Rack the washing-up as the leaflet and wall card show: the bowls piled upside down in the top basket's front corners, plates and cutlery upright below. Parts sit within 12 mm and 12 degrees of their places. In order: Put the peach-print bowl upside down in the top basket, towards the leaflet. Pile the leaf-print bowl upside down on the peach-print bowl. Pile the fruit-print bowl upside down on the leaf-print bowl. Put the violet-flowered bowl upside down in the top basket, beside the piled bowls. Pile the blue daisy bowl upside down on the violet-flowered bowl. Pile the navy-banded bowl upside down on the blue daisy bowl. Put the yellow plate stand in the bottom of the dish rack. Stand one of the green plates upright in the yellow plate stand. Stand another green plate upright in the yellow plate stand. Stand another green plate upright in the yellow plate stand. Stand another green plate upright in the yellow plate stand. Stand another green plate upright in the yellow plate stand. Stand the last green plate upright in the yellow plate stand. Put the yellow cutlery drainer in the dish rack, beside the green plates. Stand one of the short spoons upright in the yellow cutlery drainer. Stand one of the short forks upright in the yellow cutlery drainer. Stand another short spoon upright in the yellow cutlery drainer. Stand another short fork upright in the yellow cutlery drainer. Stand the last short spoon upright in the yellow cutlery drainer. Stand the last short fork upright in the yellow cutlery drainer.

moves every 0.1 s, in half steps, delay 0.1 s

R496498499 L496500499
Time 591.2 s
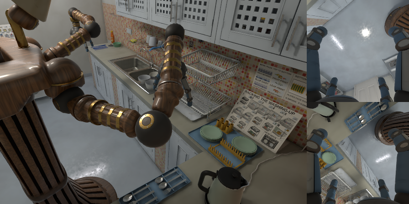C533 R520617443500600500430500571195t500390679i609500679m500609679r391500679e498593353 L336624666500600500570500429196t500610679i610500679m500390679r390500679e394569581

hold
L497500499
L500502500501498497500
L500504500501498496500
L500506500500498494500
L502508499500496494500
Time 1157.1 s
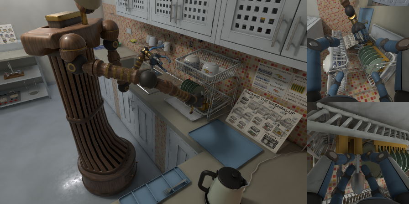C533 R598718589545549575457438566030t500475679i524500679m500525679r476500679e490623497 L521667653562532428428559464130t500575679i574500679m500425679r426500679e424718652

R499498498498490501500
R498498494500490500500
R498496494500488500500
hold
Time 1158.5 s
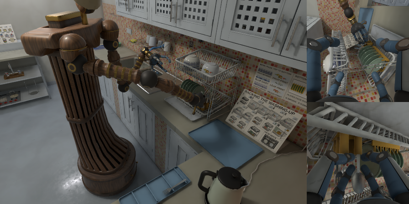C533 R598718589538550578452439563030t500475679i524500679m500525679r476500679e490624501 L521667653562532428428559464130t500575679i574500679m500425679r426500679e424718652

hold
R496498501e496516499
Rt500503500i497500500m500497500r502500500e496516499
Rt500505500i495500500m500495500r505500500
R497496499t500505500m500495500
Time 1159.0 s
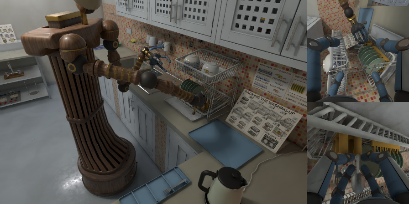C533 R598718589538550578452439563026t500478679i522500679m500523679r477500679e490626500 L522667653562532428428559464130t500575679i574500679m500425679r426500679e424718652

Rt500505500i495500500m500495500r505500500
Rt500505500i495500500m500495500r505500500
Rt500505500i495500500m500495500r505500500
Rt500505500i494500500m500494500r505500500
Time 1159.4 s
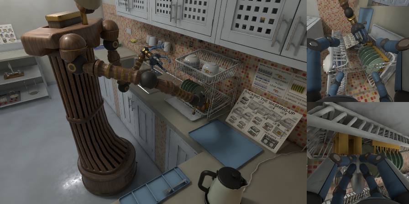C533 R598718589538550578452439563015t500484679i517500679m500518680r482500679e490626500 L522667653562532428428559464130t500575679i574500679m500425679r426500679e424718652

Rt500505500i494500500m500499500r501500500
Rt500505500i494500500m499500499
Rt500505500i494500500
Rt500506500i493500499
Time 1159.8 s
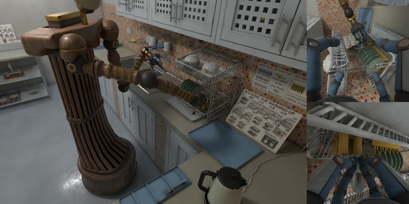C533 R598718589538550578452439563010t500489680i512501680m500518680r483499680e490626500 L521667653562532428428559464130t500575679i574500679m500425679r426500679e424718652

Rt500503498i495499497m500494498r506501498
Rt500504496i493499494m500491496r508501496
Ri493498494
Rt500506497i491498495m499490496r509501496
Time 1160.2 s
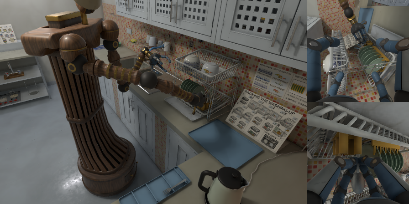C533 R598718589538550578452439563006t500490678i511502679m501516679r485499679e490626500 L521667653562532428428559464130t500575679i574500679m500425679r426500679e424718652

Re499516503
R495498498
Ri491498496
R497498497
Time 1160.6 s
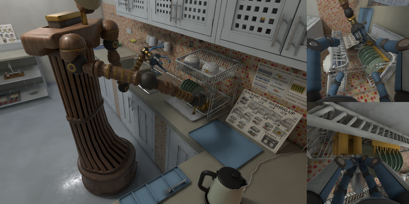C533 R598717589538550578452439563005t500491679i510502680m501516680r485499679e490626499 L521667653562532428428559464130t500575679i574500679m500425679r426500679e424718652

hold
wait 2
R496492501496506501500t500508496i487498493m499487494r513501494
R497486503493510505500t500509495i485498492m499485492r514501492
R496482506491512505500r514502492
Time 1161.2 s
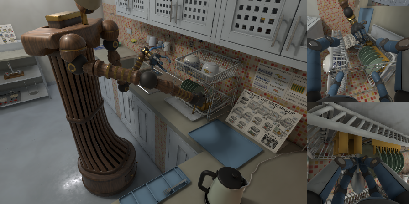C533 R598717589540553575455440566004t500491679i510502680m502515680r486498679e490623498 L522667653562532428428559464130t500575679i574500679m500425679r426500679e424718652

R495480508491512505500
R494482506493514505500
R495486504496516501500
R492488501497518499500
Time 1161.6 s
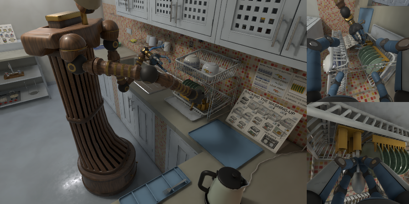C533 R598713591546558568465442573004t500491679i510502680m502515680r486498679e491614497 L521667653562531428428559464130t500575679i574500679m500425679r426500679e424718652

R492490501499518498500
R491490503499518498500
R491490503499518498500m498486492
R490490502501518496500
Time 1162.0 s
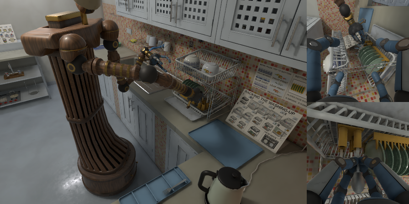C533 R597712591556558560475443578004t500491679i510502680m502515680r486498679e490614493 L522667653562532428428559464130t500575679i574500679m500425679r426500679e424718652

R490492502501518496500r513503493
R494494500
hold
hold
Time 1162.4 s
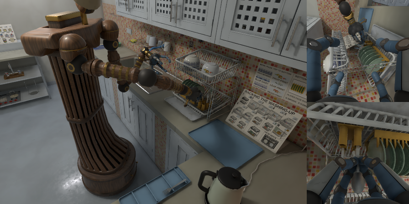C533 R596711591562557555480444580004t500491679i510502680m502515680r486498679e489617489 L521667653562532428428559464130t500575679i574500679m500425679r426500679e424718652

hold
hold
R493496498500506500500t500513492i480498487m498480488r519503489
R490492497500512500500t500515491i477498485m498477486r522503487
R489490498502514499500
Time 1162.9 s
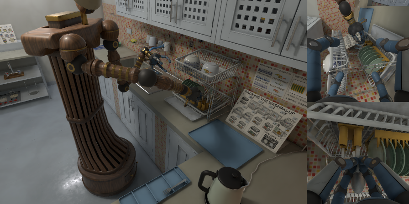C533 R595711591563557553483444581003t500492679i510502680m502514679r486498679e488617488 L522667653562532428428559464130t500575679i574500679m500425679r426500679e424718652

R490490497501514497500
R493492498499514498500
R495490498502514499500
R494486500503512501500
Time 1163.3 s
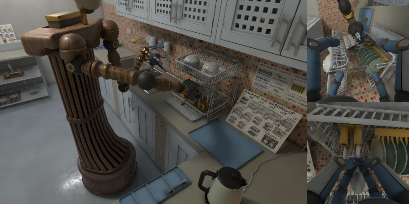C533 R594709591569556546491443582003t500492679i509502680m502514679r487498679e487621486 L521667653562532428428559464130t500575679i574500679m500425679r426500679e424718652

R493486498503512501500
Rr521504487
hold
R497498499
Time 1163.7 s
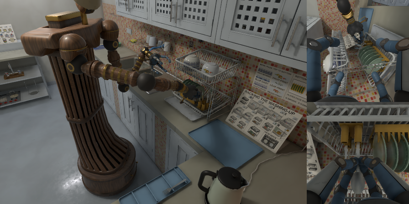C533 R594707590571556542497442581003t500492679i509502680m502514679r487498679e487621486 L521667653562532428428559464130t500575679i574500679m500425679r426500679e424718652

hold
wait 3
R498498501
hold
hold
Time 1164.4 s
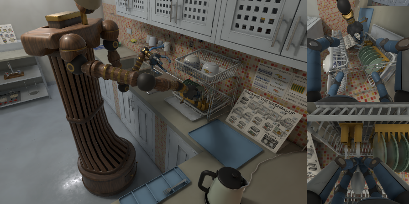C533 R594707591571556542497442581003t500492679i509502680m502514679r487498679e487621486 L522667653562532428428559464130t500575679i574500679m500425679r426500679e424718652

R497498497
hold
R494496496501500497500
R489488493504496494500
R486484490507492489500r521505487
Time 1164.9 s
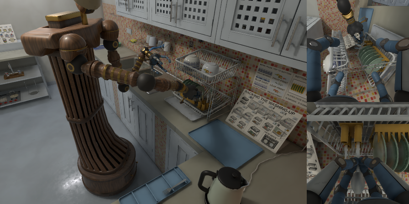C533 R593707590572555543496442581003t500492679i509502680m502514679r487498679e486623483 L522667653562532428428559464130t500575679i574500679m500425679r426500679e424718652

R485482488508492487500
R481484488510494486500
R479484489512496481500
R476484487515498476500m497477486
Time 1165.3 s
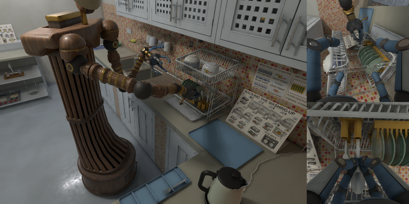C533 R590703588574545550486438577003t500492679i509502680m502514679r487498679e479636473 L521667653562532428428559464130t500575679i574500679m500425679r426500679e424718652

R475482484518500474500
R475474484518500474500
R476466487518500472500
R478460487518500472500
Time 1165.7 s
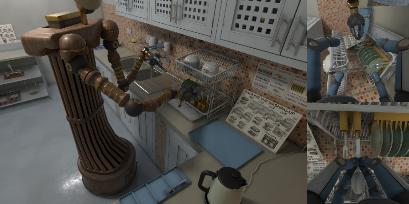C533 R586697586580525554474433569003t500492679i509502680m502514679r487498679e464662467 L521667653562532428428559464130t500575679i574500679m500425679r426500679e424718652

R480460486518500472500
R484460486518500472500
R490464491515500476500
R502476499511500483500
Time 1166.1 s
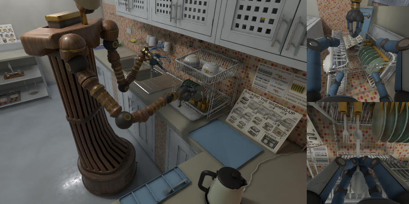C533 R582688583583503556461431561003t500492679i509502680m502514679r487498679e448683472 L521667653562532428428559464130t500575679i574500679m500425679r426500679e424718652

R517488511507500491500m498478486r522502486
R526498518
R530500519
R530500519
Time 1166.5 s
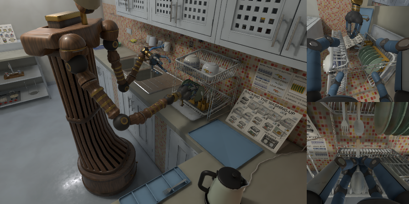C533 R587686586583496556457431559003t500492679i509502680m502514679r487498679e449688481 L522667653562532428428559464130t500575679i574500679m500425679r426500679e424718652

R531498521
R533498520
R535496521
R533496522
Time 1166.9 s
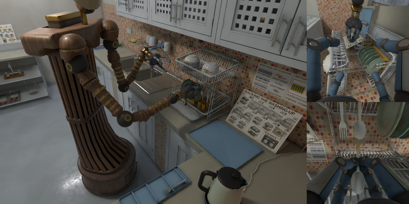C533 R595686591583496556457431558003t500492679i509502680m502514679r487498679e454688491 L522667653562532428428559464130t500575679i574500679m500425679r426500679e424718652

R533494522
R533492520
R531492521
R531494521
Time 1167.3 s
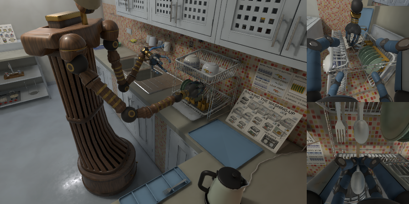C533 R604686596583496556457431558003t500492679i509502680m502514679r487498679e459686500 L522667653562532428428559464130t500575679i574500679m500425679r426500679e424718652

R528496519
R526498518
R525500516
R517500513
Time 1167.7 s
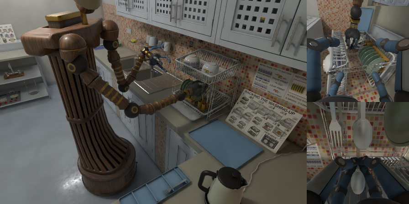C533 R611686600583496556457431558003t500492679i509502680m502514679r487498679e462684510 L522667653562532428428559464130t500575679i574500679m500425679r426500679e424718652

hold
hold
hold
hold
